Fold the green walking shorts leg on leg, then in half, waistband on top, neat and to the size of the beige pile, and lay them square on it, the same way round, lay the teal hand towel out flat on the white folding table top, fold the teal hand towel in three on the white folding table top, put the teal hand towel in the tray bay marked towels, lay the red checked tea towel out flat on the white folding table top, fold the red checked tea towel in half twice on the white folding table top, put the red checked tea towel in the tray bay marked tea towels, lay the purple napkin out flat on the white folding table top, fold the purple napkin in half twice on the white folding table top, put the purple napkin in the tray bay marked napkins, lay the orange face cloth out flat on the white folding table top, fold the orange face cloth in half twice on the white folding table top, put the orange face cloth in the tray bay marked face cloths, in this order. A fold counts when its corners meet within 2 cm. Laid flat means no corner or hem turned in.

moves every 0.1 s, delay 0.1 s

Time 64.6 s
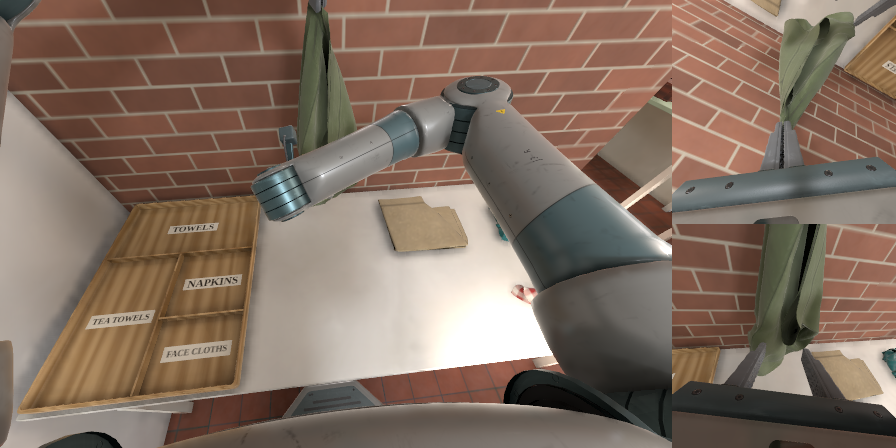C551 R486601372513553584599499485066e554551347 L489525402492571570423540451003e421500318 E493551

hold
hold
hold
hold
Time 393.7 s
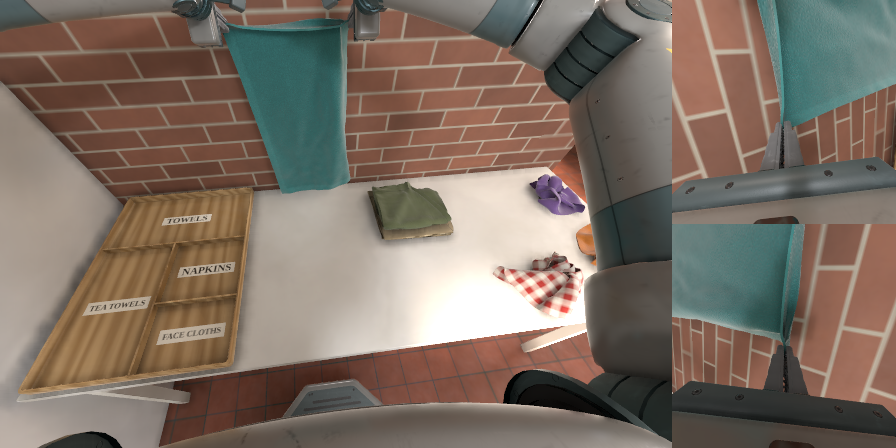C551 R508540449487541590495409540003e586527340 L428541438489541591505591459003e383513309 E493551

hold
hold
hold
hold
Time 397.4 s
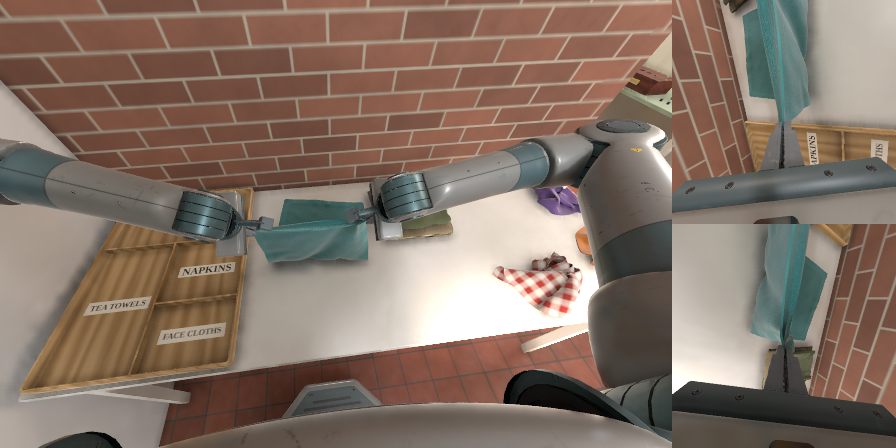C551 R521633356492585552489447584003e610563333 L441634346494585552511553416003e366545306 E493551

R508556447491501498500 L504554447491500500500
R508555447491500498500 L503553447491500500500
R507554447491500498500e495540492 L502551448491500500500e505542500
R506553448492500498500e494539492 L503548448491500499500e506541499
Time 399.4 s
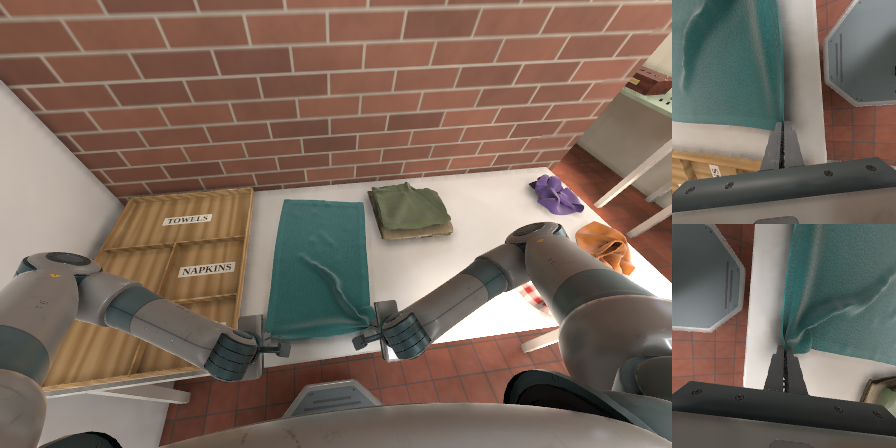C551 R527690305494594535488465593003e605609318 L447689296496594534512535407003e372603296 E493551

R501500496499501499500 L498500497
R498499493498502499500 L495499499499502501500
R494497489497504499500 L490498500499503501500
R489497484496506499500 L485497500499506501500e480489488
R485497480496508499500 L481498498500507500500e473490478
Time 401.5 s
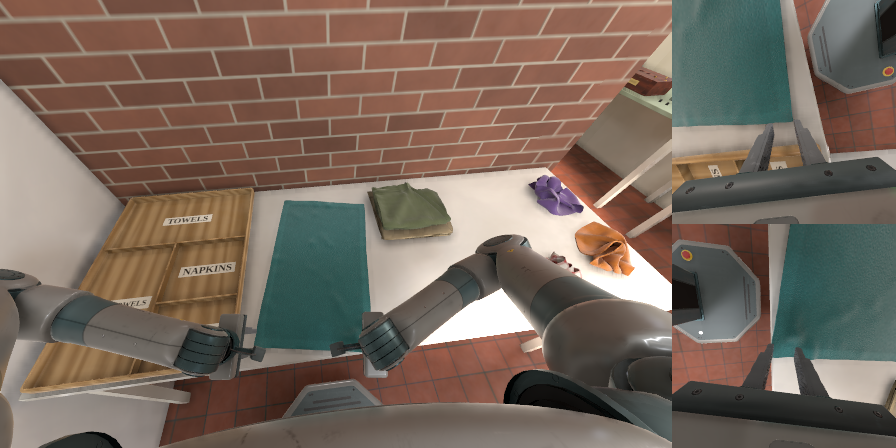C551 R519685293500598520502480598038e593617319 L437686294500597524498524403038e358593286 E493551

R501473497489501501500 L500472503485501500500
R501481497 L500481502490501500500
hold
hold
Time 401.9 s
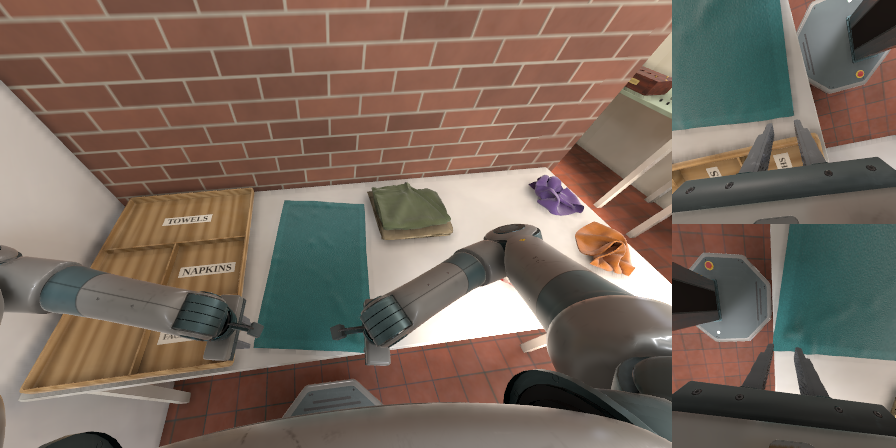C551 R519679292500599511503489599038e595612321 L437679295500599511497511401038e357584290 E493551

hold
hold
L501499500
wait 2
R501500500 L501499499
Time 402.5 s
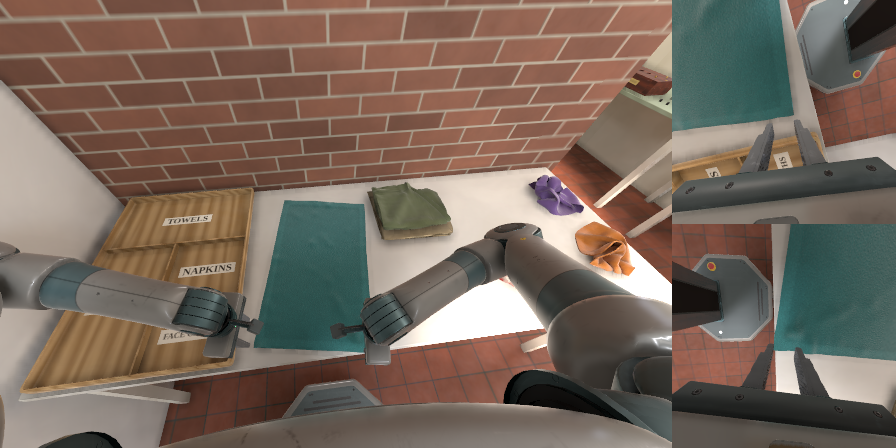C551 R519678292500599511503489599038e595612321 L437678295500599511497511401038e357584290 E493551

R501501500
hold
L501499499
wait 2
R499498512501500500500
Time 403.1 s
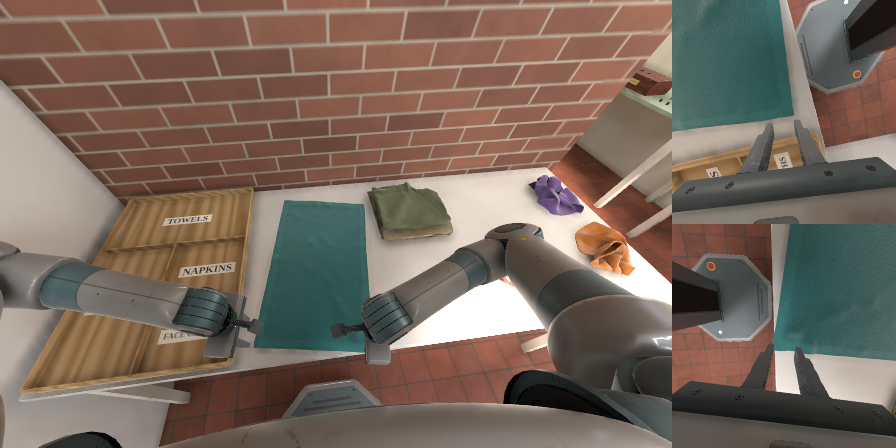C551 R519679292500599511503489599038e596612321 L437678295500599511497511401038e357584290 E493551

R498497527502500500500
R498494546504500500500e507474515
R500491559505500500500
R501490567505499500500
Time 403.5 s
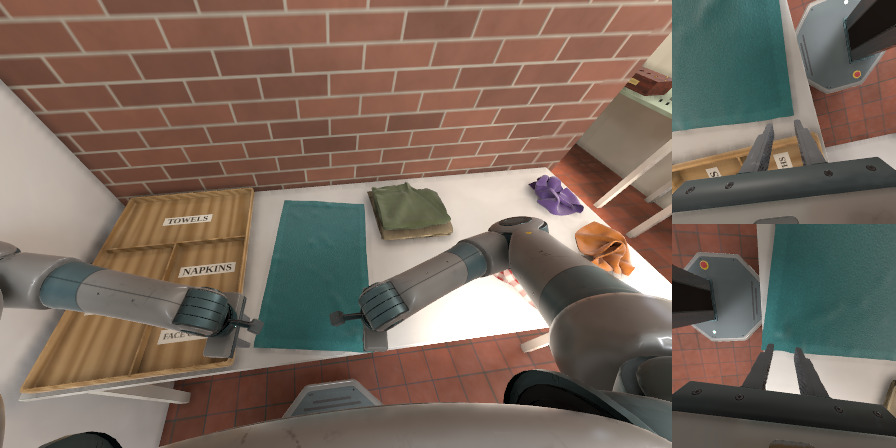C551 R519678301500599513503487599038e597609323 L437678295500599511497511401038e357584291 E493551

R502490570506499500500
R502492570506499500500
R502493570506499500500
R501494571506500500500
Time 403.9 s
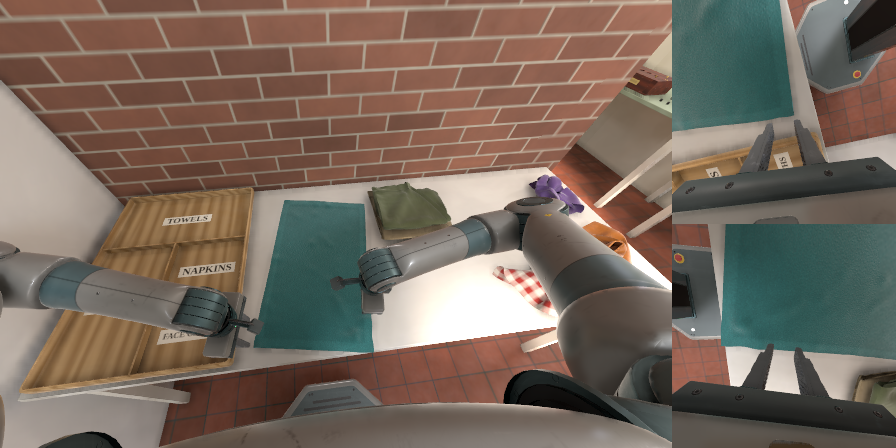C551 R519675325500598519502481598038e601596328 L437678295500599511497511401038e357584290 E493551

R501494572506500500500e504477509
R502496571506500500500e502479508
R503498572507500500500e500482508
R504501572507500500500
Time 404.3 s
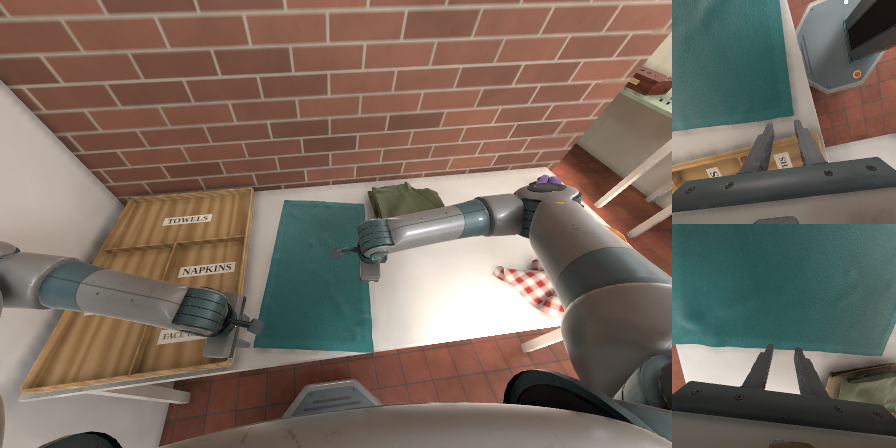C551 R519674345500597524501476597038e602591330 L437678295500599511497511401038e357584290 E493551

R504504574506500500500
R504506576506500500500
R504507577506500500500
R503506575506500500500
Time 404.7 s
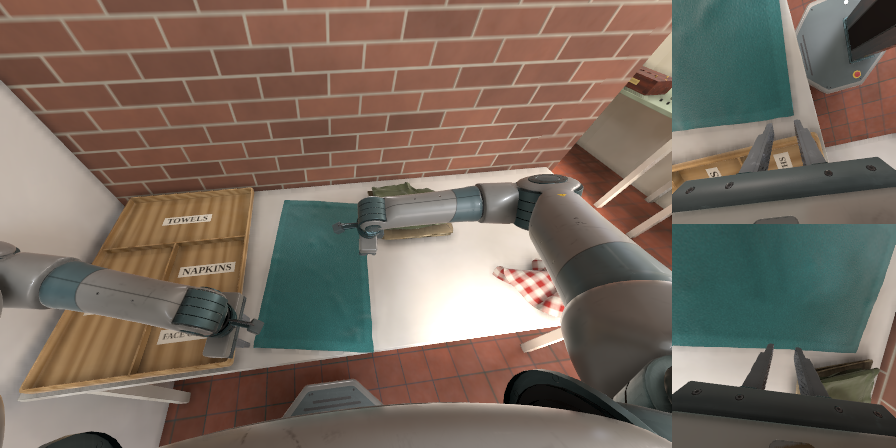C551 R520676371501595530501470595038e599587333 L437678295500599511497511401038e357584290 E493551

R502505574506500501500e481497509
R502505572507500501500e478498510
R502506570507500500500
R503509566507499500500
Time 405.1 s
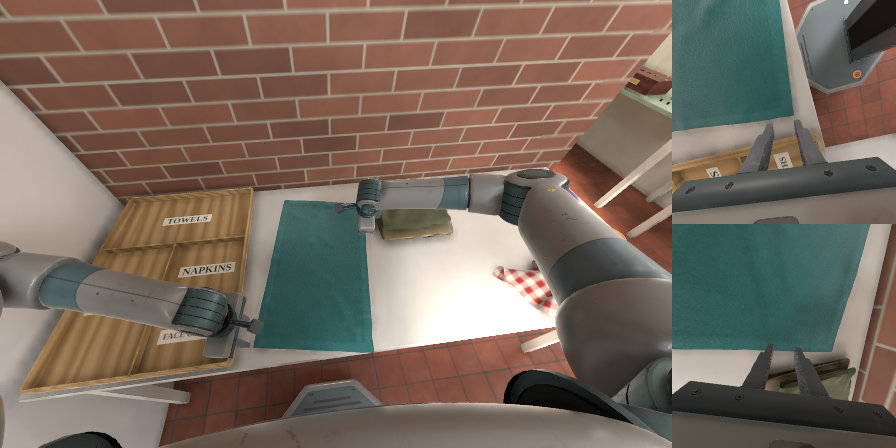C551 R521678392500594535502465594038e595587335 L437678294500599511497511401038e357584290 E493551

R502511561506499500500
R502513555506500500500
R501515549
R501520544
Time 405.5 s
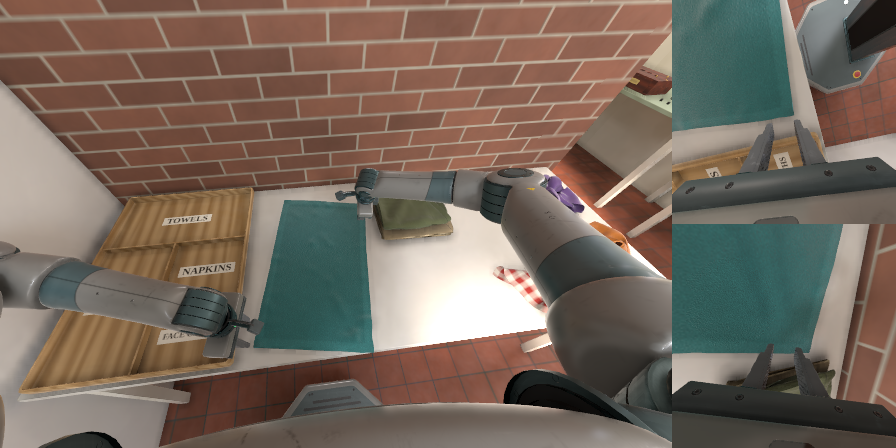C551 R522681411500592540501460592038e587588337 L437678294500599511497511401038e357584290 E493551

R501524540
R500527534
R499525529
R499518524
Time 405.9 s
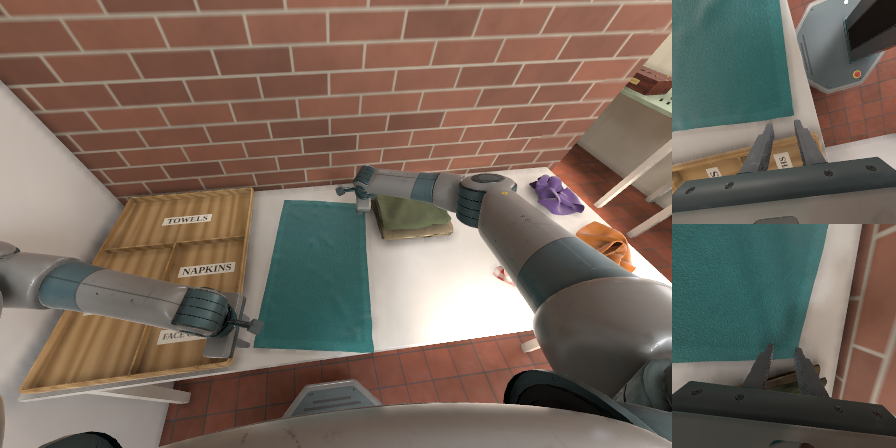C551 R522689424500591541501459591038e576592338 L437678294500599511497511401038e357584290 E493551

R500510520
R502509515
R502507511501500500500
R503497506
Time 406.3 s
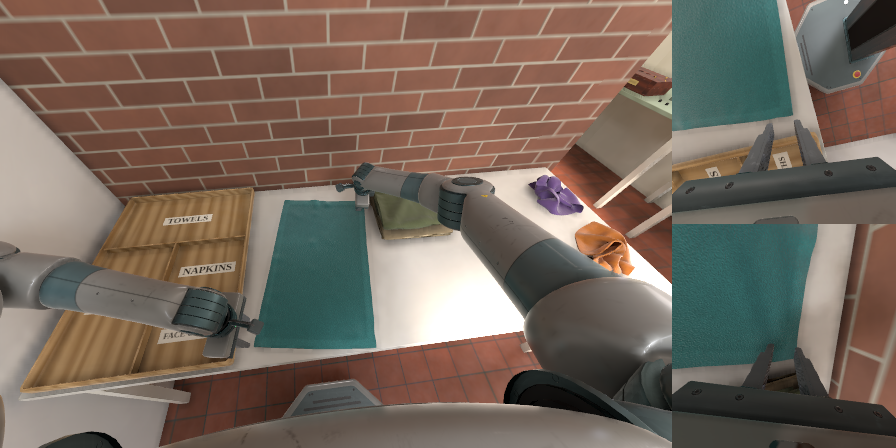C551 R522690432500591541501459591038e567595339 L437678295500599511497511401038e358584291 E493551

R503486500e508490503
R502476496e516484505
R500470493
R498475492
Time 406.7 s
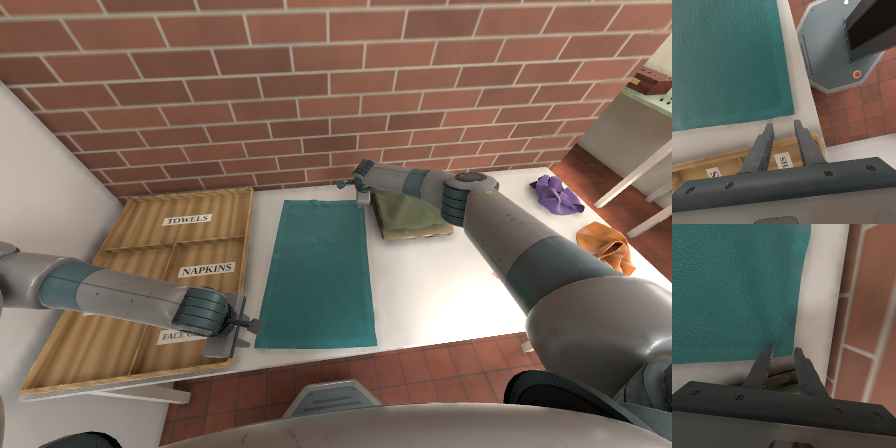C551 R522687431501591542501458591038e568593339 L437678294500599511497511401038e357584290 E493551

R499485494
hold
hold
hold
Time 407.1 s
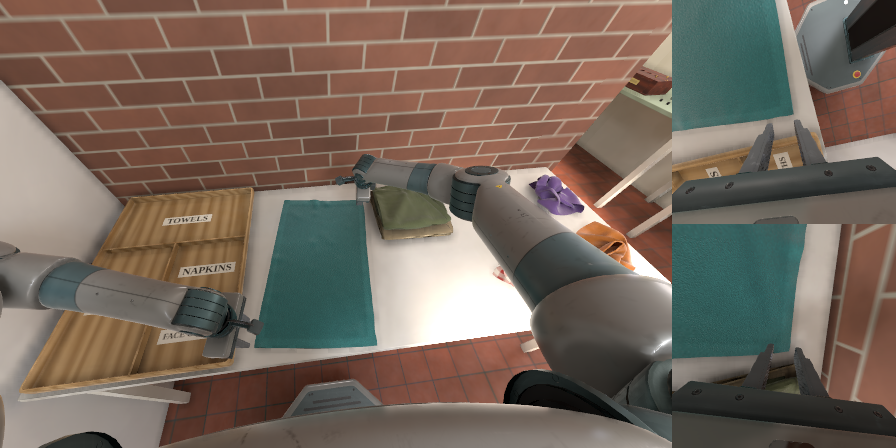C551 R522682430500591542501458591038e572589340 L437678294500599511497511401038e357584290 E493551

R501499498
hold
R501498496
R501497487499500500500
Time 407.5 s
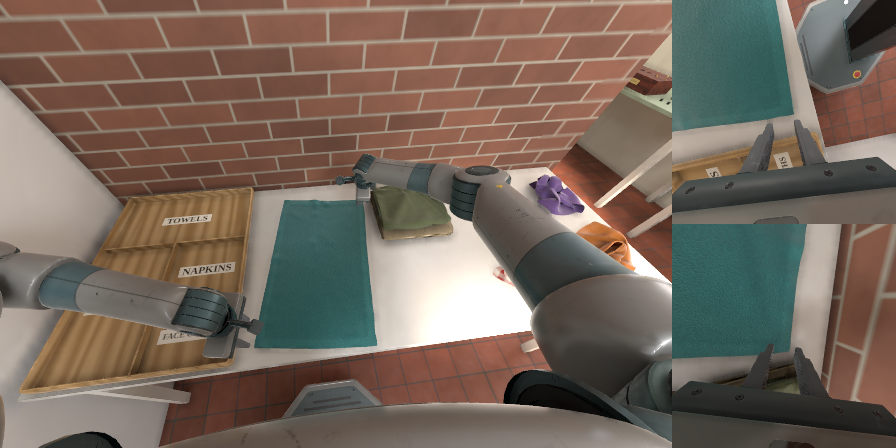C551 R522682430500591542501458591038e572589340 L437678294500599511497511401038e357584290 E493551

R502494475498500500500 L502500499499499500500
R501491459497499500500 L503500498
R501489447496499500500 L504499498499499500500
R502488439495499500500e537490494 L504500497499499500500
